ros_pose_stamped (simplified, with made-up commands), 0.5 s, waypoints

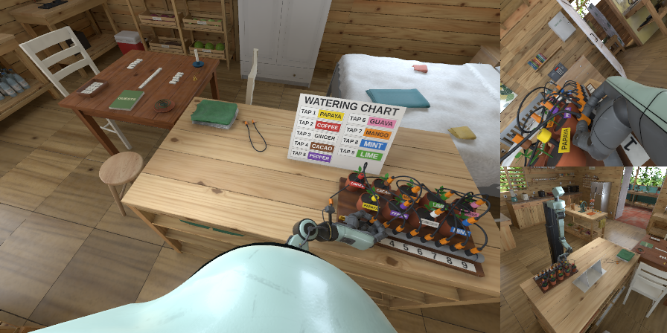R 488 -339 893, 79 -60 -16, -60 -80 0, 0, tips 24 42 129, 25 67 130, 8 54 76, -14 51 68. Base. Camera 102 19 1575, 59 15 -79, 25 -97 0
pose: {position: {x: 0.4881, y: -0.3390, z: 0.8935}, orientation: {x: 0.720, y: -0.243, z: 0.616, w: 0.206}}
gripper: {position: 0.0000}
thumb: {thumb_x: 0.0244, thumb_y: 0.0420, thumb_z: 0.1290}
index: {index_x: 0.0254, index_y: 0.0669, index_z: 0.1305}
middle: {middle_x: 0.0082, middle_y: 0.0541, middle_z: 0.0760}
ring: {ring_x: -0.0136, ring_y: 0.0513, ring_z: 0.0676}
base: {forward: 0.0000, left: 0.0000, turn_left: 0.000}

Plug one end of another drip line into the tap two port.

pose: {position: {x: 0.4859, y: -0.3384, z: 0.8909}, orientation: {x: 0.731, y: -0.246, z: 0.603, w: 0.203}}
thumb: {thumb_x: 0.0243, thumb_y: 0.0519, thumb_z: 0.1248}
index: {index_x: 0.0266, index_y: 0.0584, index_z: 0.1261}
middle: {middle_x: 0.0082, middle_y: 0.0533, middle_z: 0.0766}
ring: {ring_x: -0.0136, ring_y: 0.0513, ring_z: 0.0675}
base: {forward: 0.0000, left: 0.0000, turn_left: 0.001}
